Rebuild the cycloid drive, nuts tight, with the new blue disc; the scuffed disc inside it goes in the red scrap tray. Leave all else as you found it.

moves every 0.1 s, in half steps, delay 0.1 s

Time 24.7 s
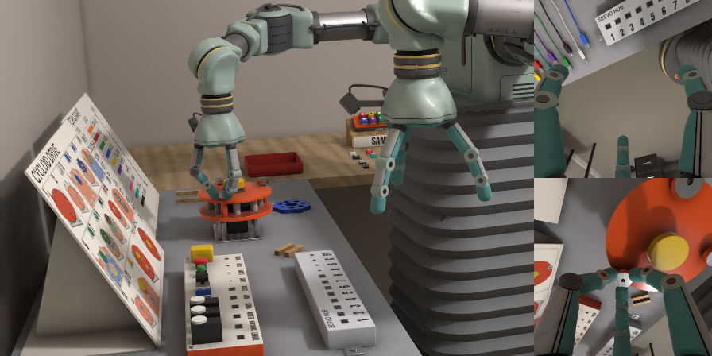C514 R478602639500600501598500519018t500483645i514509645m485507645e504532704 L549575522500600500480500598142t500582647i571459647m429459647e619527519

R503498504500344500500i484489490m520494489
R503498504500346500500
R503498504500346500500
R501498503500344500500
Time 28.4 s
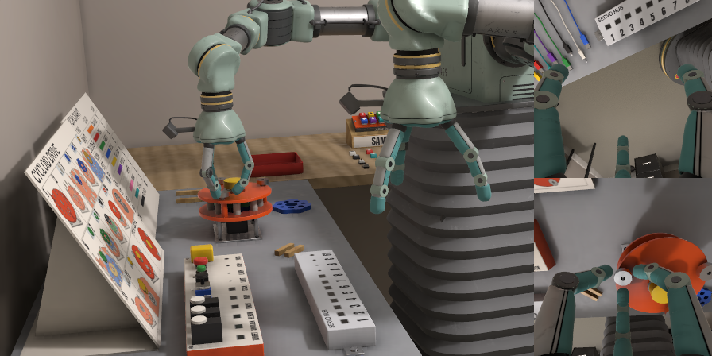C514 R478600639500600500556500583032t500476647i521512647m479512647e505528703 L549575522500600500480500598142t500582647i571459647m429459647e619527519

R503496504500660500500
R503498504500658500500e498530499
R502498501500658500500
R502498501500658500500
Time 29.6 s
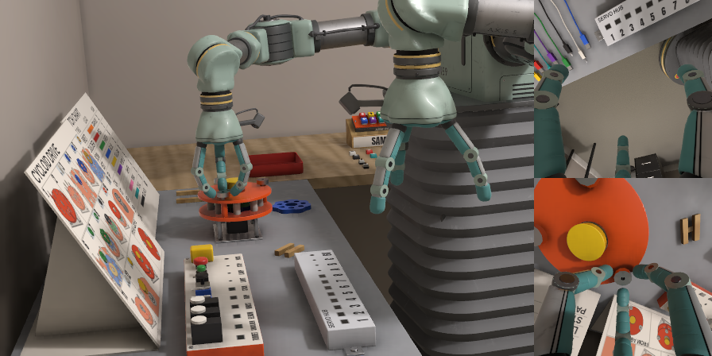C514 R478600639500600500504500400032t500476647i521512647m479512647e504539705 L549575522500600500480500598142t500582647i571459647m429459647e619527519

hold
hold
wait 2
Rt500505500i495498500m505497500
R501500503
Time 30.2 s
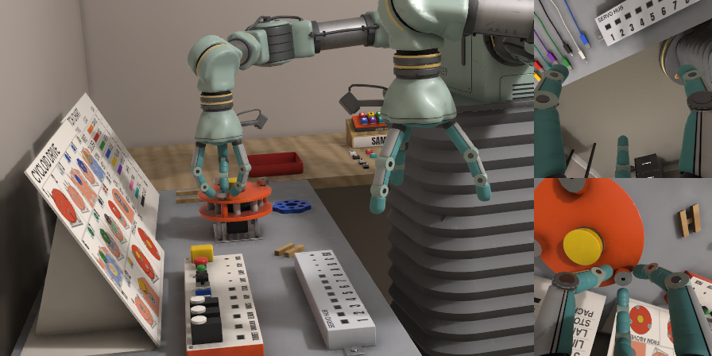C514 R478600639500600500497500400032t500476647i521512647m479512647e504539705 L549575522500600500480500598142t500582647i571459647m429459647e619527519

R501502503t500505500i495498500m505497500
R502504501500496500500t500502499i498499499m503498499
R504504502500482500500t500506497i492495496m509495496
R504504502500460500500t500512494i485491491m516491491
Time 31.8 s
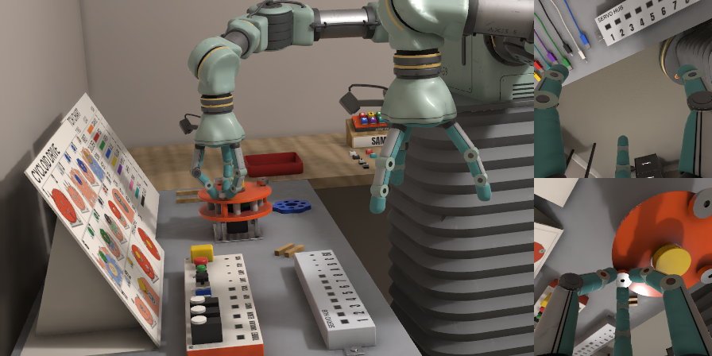C514 R478601639500600501591499541018t500483645i514509645m485508646e505530703 L549575522500600500480500598142t500582647i571459647m429459647e619527519

R503500504500346500500t500514493i485487490
R503500504500346500500
R503500504500346500500
R504500502500344500500
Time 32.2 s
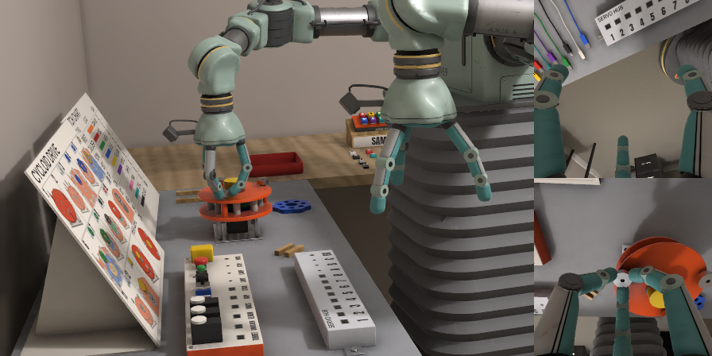C514 R478601639500600501528499596018t500483645i514509645m485508646e505528703 L549575522500600500480500598142t500582647i571459647m429459647e619527519

R504500502500344500500
R504500502500344500500
R504500502498346499500
R504500502500346500500
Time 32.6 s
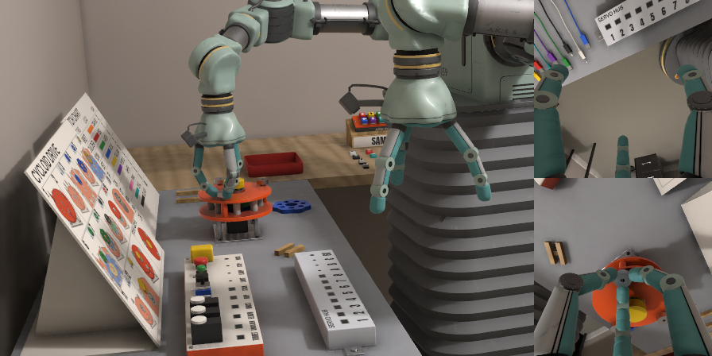C514 R477601639500600500446499584018t500483645i514509645m485508645e505526702 L549575522500600500480500598142t500582647i571459647m429459647e619527519

R504500502500346500500
R503500504500344500500
R503500504500344500500
R503500504500352500500
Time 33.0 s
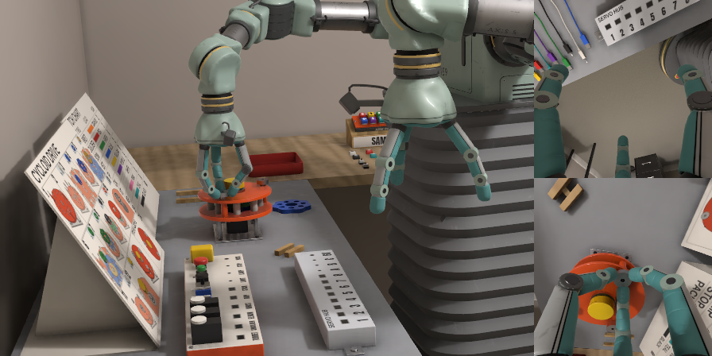C514 R477601639499600500401500515018t500483645i514509645m486509645e505524702 L549575522500600500480500598142t500582647i571459647m429459647e619527519

R503500504500392500500
R503500504500438500500
hold
Rm517489490
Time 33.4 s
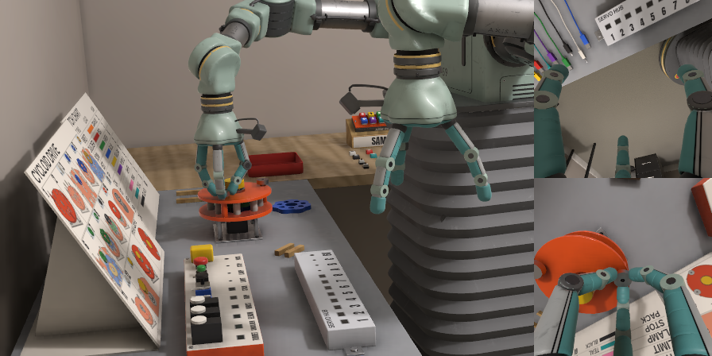C514 R477601639500600500412499452018t500483645i515509645m486509645e505522702 L549575522500600500480500598142t500582647i571459647m429459647e619527519

hold
hold
R503494504t500508497i492493496m509494496
R503490504500508500500t500501500i499500500m501500500
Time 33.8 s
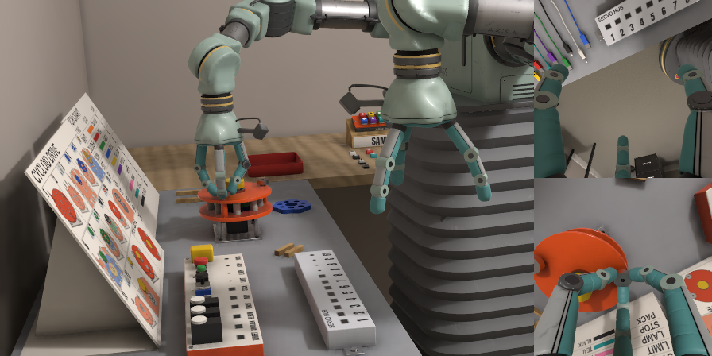C514 R477601639500600499414499448018t500483645i515509645m485508646e505522702 L549575522500600500480500598142t500582647i571459647m429459647e619527519

R503490504500550500500t500498500i501501500m499501500
R503492504500596500500t500497500i502501500m498501500
R504492502500634500500t500497499i502501499m497501499
R504496502500650500500
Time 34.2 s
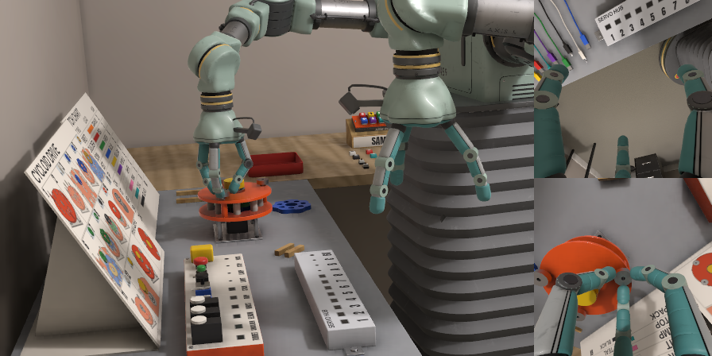C514 R477600639500600500403500476023t500480646i517510646m484510646e505522702 L549575522500600500480500598142t500582647i571459647m429459647e619527519

R504498502500656500500t500499500e498522499
R501498503500658500500t500498501i502501501m498501501
R501498503500658500500t500498501i502501501m498501501
R501496503500658500500t500498501i502501501m498501501
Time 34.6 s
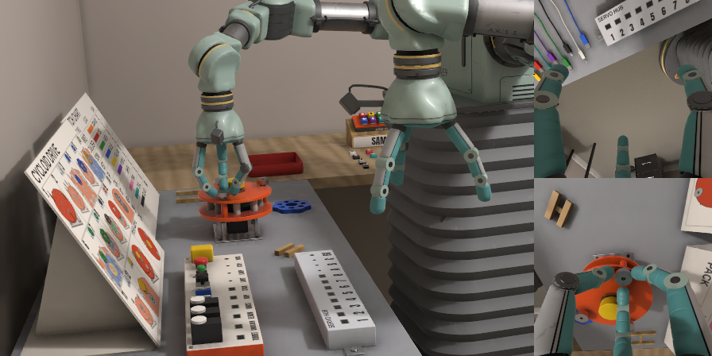C514 R478600639500600500418500558028t500478646i519511646m481511646e505524703 L549575522500600500480500598142t500582647i571459647m429459647e619528519

R504496502499660502500
R504498502499660502500i501501500
R504498502499660502500t500499500i501501500
R501498503500660500500
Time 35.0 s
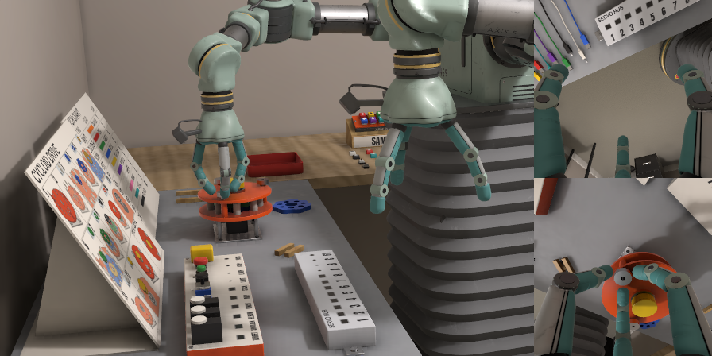C514 R478600639500600500492500600031t500477647i520512646m480512647e505526703 L549575522500600500480500598142t500582647i571459647m429459647e619528519

R501498503500658500500
R501498503500658500500
R503498504500658500500
R503496504500660500500m499500500
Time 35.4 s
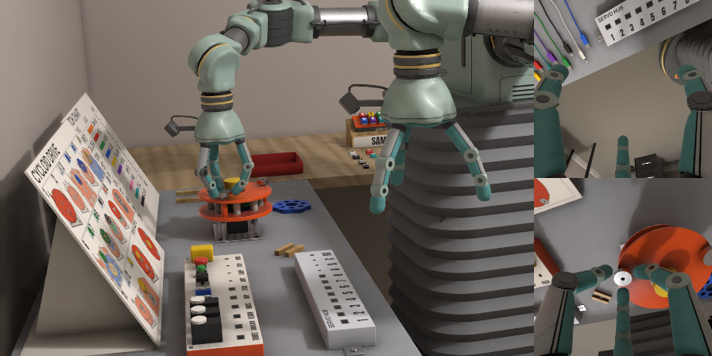C514 R478600639500600500572500570032t500476647i521512646m480512647e505528703 L549575522500600500480500598142t500582647i571459647m429459647e619528519

R503496504500660500500
R504498502500660500500
R502498501500658500500
R502498501500658500500
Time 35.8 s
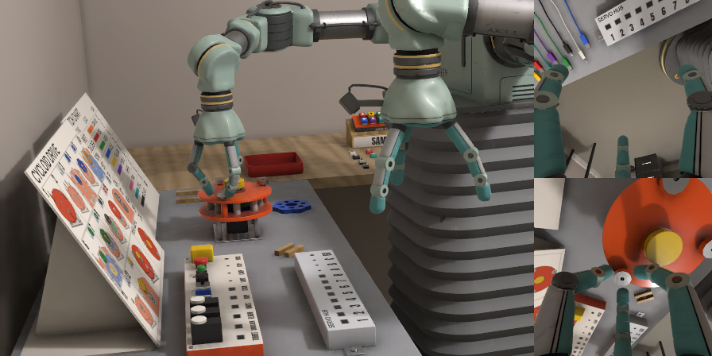C514 R478600639501600500599499489032t500476647i521512646m479512647e504531704 L549575522500600500480500598142t500582647i571459647m429459647e619528519

R501498503500658500500e501530498 Le496498500
R501498503500660500500
R503498504500660500500
R503498504500652500500
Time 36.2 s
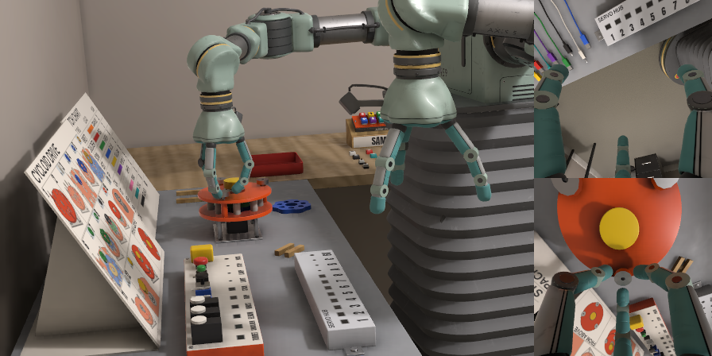C514 R477600639501600500555500416032t500476647i521512646m479512647e504535705 L549575522500600500480500598142t500582647i571459647m429459647e619528519

R503498504500610500500
R501498503500562500500
hold
R502496501
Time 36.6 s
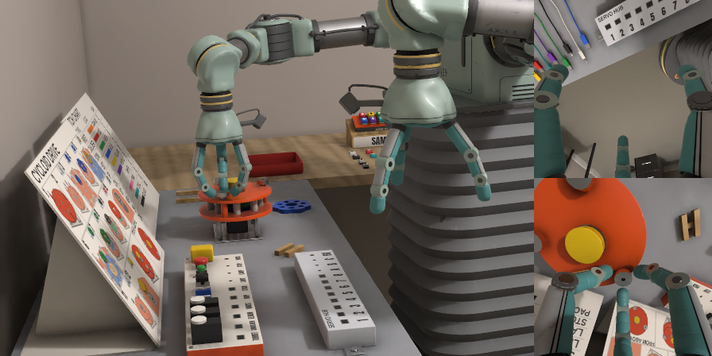C514 R478600639501600500500500400032t500476647i521512646m479512647e504538705 L549575522500600500480500598142t500582647i571459647m429459647e619528519

hold
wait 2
R503498504t500505500i496498500m504498500
R503500504
R501502503t500505500i496498500m504498500
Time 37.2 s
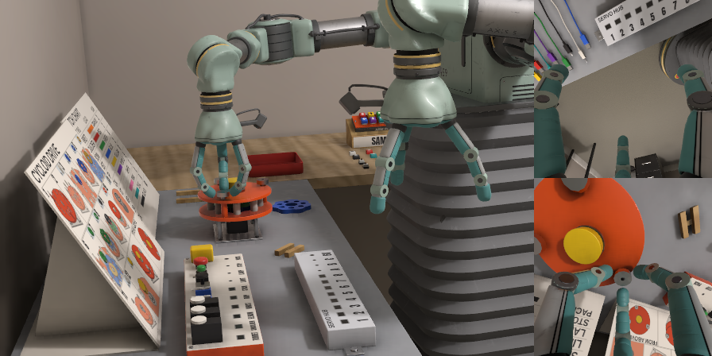C514 R478600639501600500499500400031t500477647i520512646m479512647e504538705 L549575522500600500480500598142t500582647i571459647m429459647e619528519

R501504503500498500500t500504500i496497500m504498500
R501504503500484500500t500502499i498498499m503498499
R503504504500462500500t500505498i493496497m507496497
R503502504499422502500t500506497i492495496m508495496
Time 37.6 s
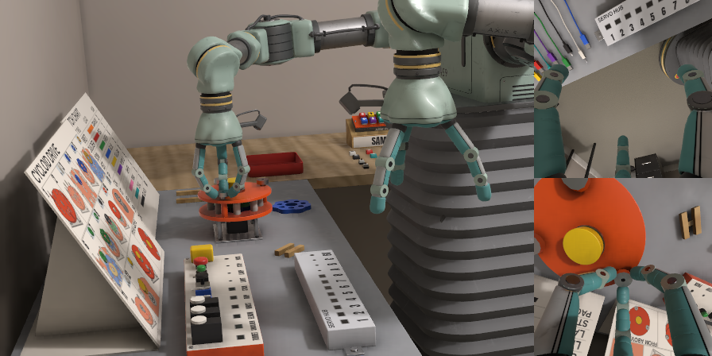C514 R478601639501600500501500400022t500482647i517510647m484509647e504539705 L549575522500600500480500598142t500582647i571459647m429459647e619528519

R502500501499388502500t500506497m509496496
R502500501500362500500t500507497i492495496m510496495
R502500501500352500500t500506498i493496497m509497496
R502500501500348500500t500507498i492495496m509496496
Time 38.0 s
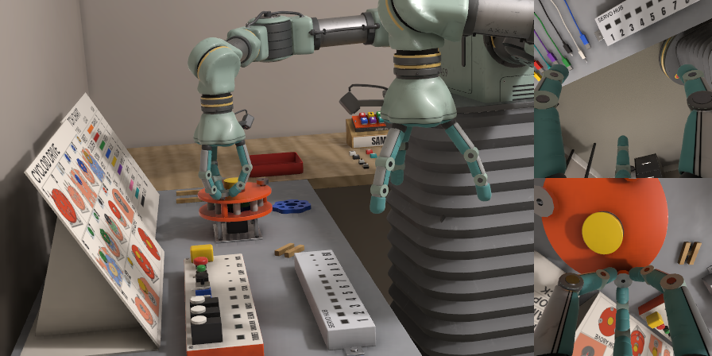C514 R478601639500600500550500414019t500483646i515509646m484508646e504536705 L549575522500600500480500598142t500582647i571459647m429459647e619528519

R504500502500346500500t500508497i491495495m510495495
R504498502500346500500t500509496i489494494m511494494
R504498502500346500500i490494495
R504500502500346500500
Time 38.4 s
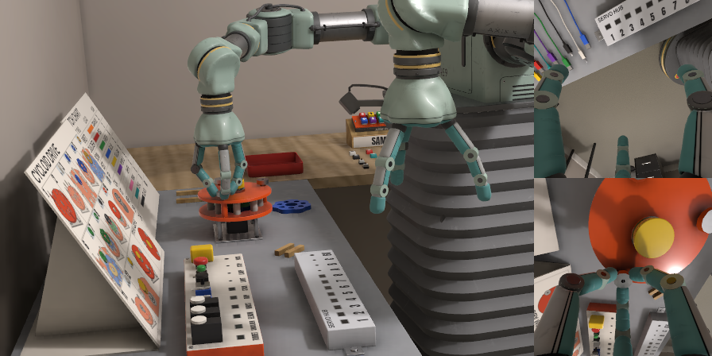C514 R477601639500600500598500480019t500483646i515509645m484508646e504532704 L549575522500600500480500598142t500582647i571459647m429459647e619528519

R504498502500346500500
R503498504500344500500
R503498504500344500500
R503498504500346500500
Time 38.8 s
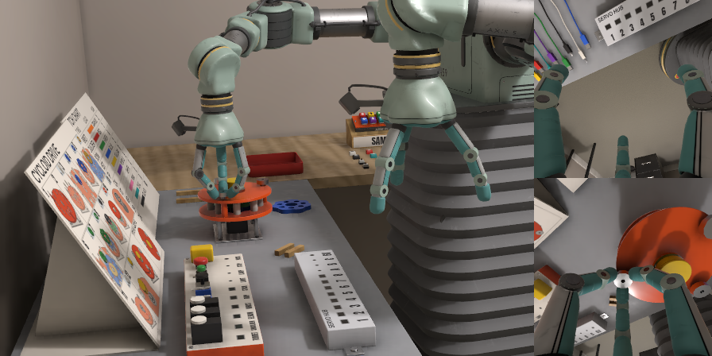C514 R477601639500600500580500561019t500483646i515508645m485508646e505529703 L549575522500600500480500598142t500582647i571459647m429459647e619528519

R503498504500346500500
R503500504500346500500
R503500504500346500500e501500494
R503498504500346500500
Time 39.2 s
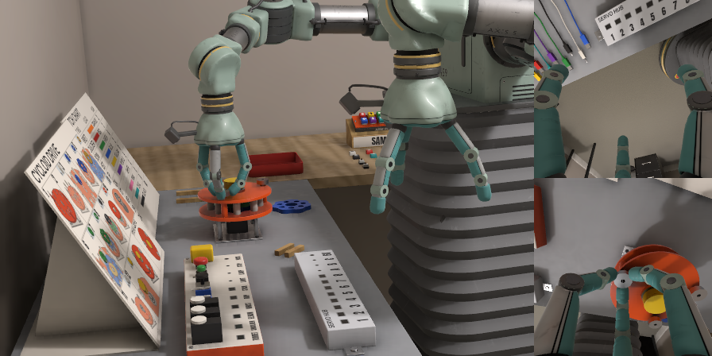C514 R477601639500600500507500600019t500483646i515508645m485508645e505526703 L549575522500600500480500598142t500582647i571459647m429459647e619528519

R503498504500346500500
R503498504500346500500
R503498504500346500500
R503498504500346500500
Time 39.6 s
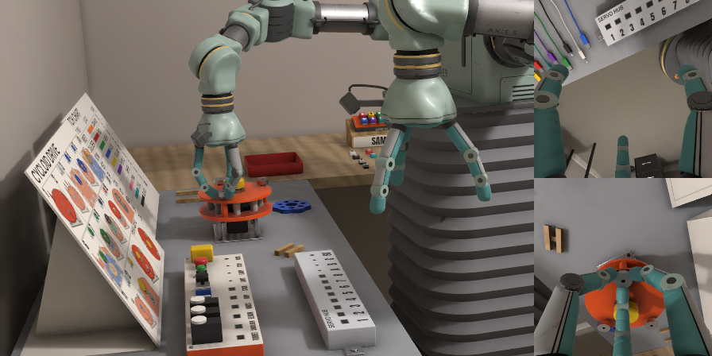C514 R478601639500600500429500571019t500483646i515508645m485508646e505525703 L549575522500600500480500598142t500582647i571459647m429459647e619528519

R503498504500346500500
R501498503500346500500i489495495m511494495
R501498503500352500500
R501494503500392500500
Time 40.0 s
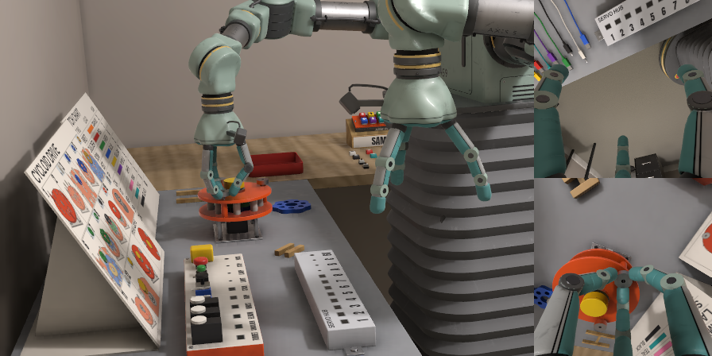C514 R478601639500600500400500494019t500483646i515508646m485509646e505523702 L549575522500600500480500598142t500582647i571459647m429459647e619528519

R501486503500438500500
R501474503
R501466503t500507497i491496496m509494496
R503470504t500505498i493498497m508495497
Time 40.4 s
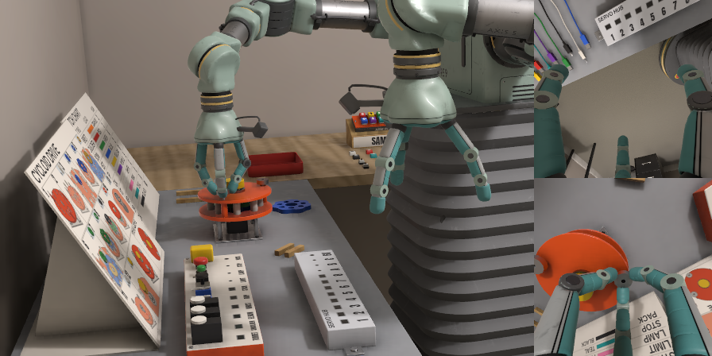C514 R478600639500600500414500449019t500483646i515509646m484509646e506522702 L549575522500600500480500598142t500582647i571459647m429459647e619528519

hold
R504490502i493497497
Rm509495496
hold
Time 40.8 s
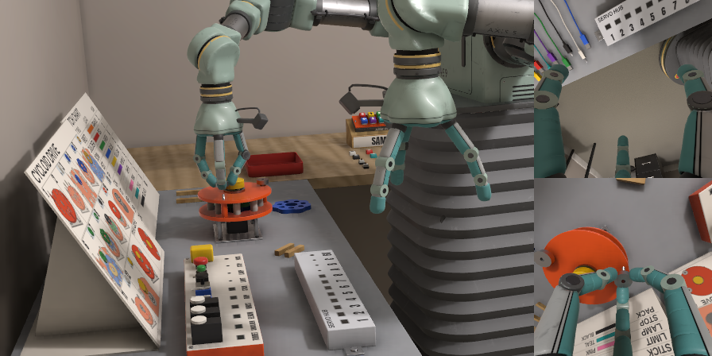C514 R478597639500600500414500448019t500483646i515510646m484509647e506519702 L549575522500600500480500598142t500582647i571459647m429459647e619528519

hold
R493484541500542500500
R481472580500584500500
R470472620500618500500
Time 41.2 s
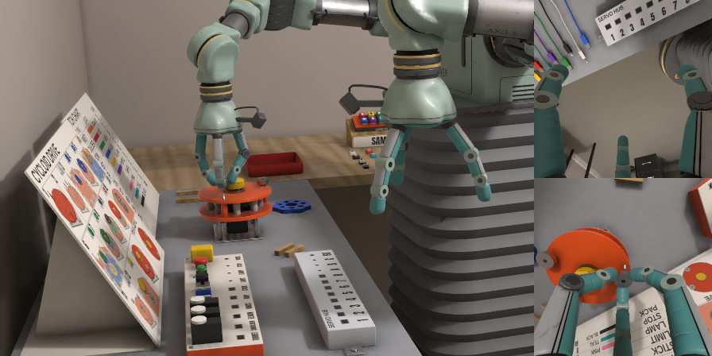C514 R477596642500600500410500457019t500483646i515510646m484509647e506519703 L549575521500600500480500598142t500582647i571459647m429459647e619528519

R468482638500632500500
R468492647500638500500t500506497i492496496m511495494
R468496647500642500500t500507497i491495496m512494494
R468498647502642501500t500508496i490494495m513493493
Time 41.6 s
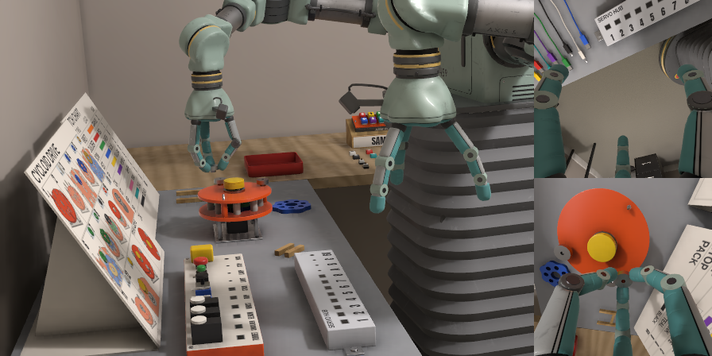C514 R471593663500600500404500528019t500483646i515509646m484509646e505517721 L549575522500600500480500598142t500582647i571459647m429459647e619528519

R467502645502642501500
R469526635502642501500
R472556621500644500500i489495495
R482594588500642500500
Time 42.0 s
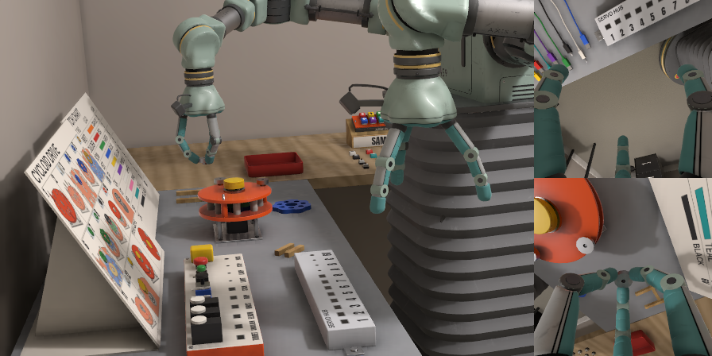C514 R466595685500600500452500588019t500483645i515509646m485509646e508518738 L549575522500600500480500598142t500582647i571459647m429459647e619528519

R490618551500640500500
R497624523500628500500
R500612509502610501500
R503586504502576501500
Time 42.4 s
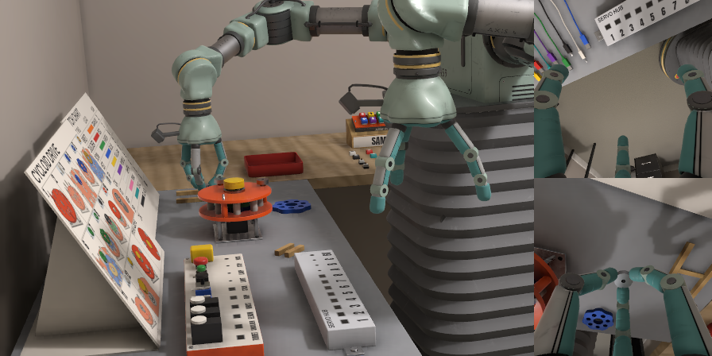C514 R464613694501600500525500597019t500483645i515509646m485509646e508530744 L549575522500600500480500598142t500582647i571459647m429459647e619528519

R504560502
R504534502
Rt500505498i493497497m508495496
R502504501499502502500
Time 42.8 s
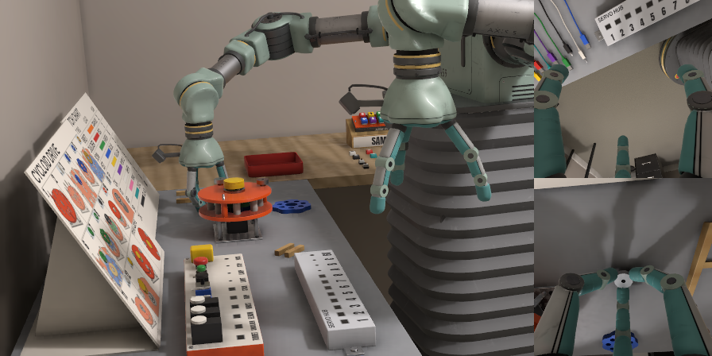C514 R464623694501600501548499588019t500483645i515509646m485509646e507538743 L549575522500600500480500598142t500582647i571459647m429459647e619528519

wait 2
Rt500506498i491497496m510494495
Rt500503499i495498498m505497498
R501498503t500500499i500499500m500500501
R503496504t500498500i501501500m499501500
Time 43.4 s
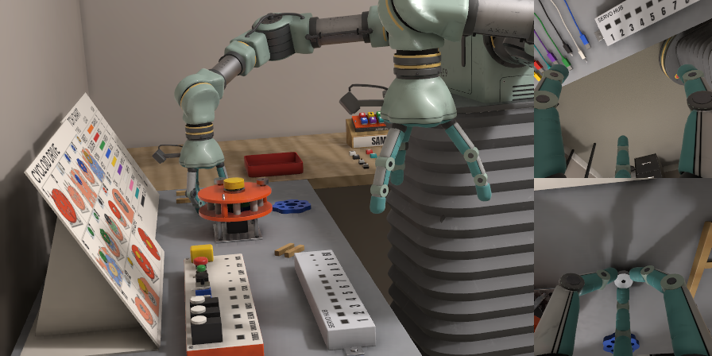C514 R464623694500600501549499587019t500483646i515510646m484509646e508539743 L549575522500600500480500598142t500582647i571459647m429459647e619528519

Rt500497500i503501500m498501500
R504486502t500496500i503502500m497502499
R502472501i503502500
R502452501497524501500t500497500m497502500
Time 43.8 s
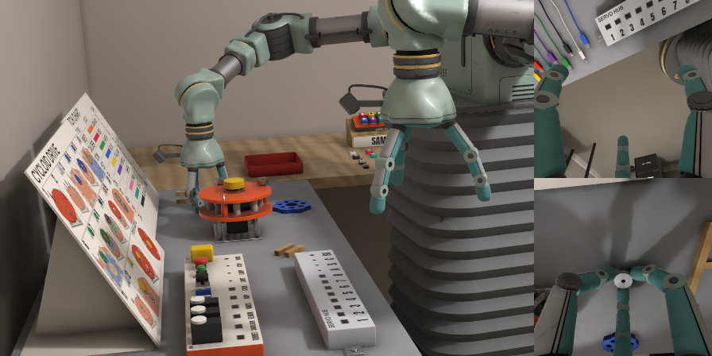C514 R464623694500600501549499587025t500480646i518511646m482510646e508538743 L549575522500600500480500598142t500582647i571459647m429459647e619528519

R501434503497570501500i502501500
R501420503500612500500t500498501
R502414501500636500500
R504412497500646500500
